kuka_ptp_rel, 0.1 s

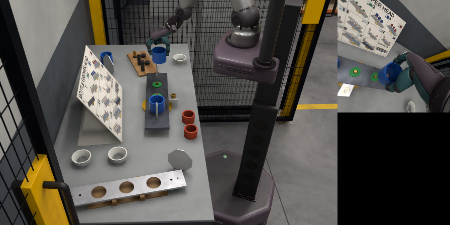R joints 25 29 24 135 4 -17 -21, 438 20 242, -1 0 -100, 99 17 -1, 63, tips 15 6 124, 24 84 126, 6 84 125, -10 43 56, -22 42 51. Torso joints 856. Base. Camera -118 1324 1033, 28 -72 -63, -93 -36 0

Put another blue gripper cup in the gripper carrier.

PTP_REL {A1 -2.16, A2 1.03, A3 0.22, A4 0.32, A5 0.58, A6 -1.75, A7 -0.29}
GRIP(48.4)
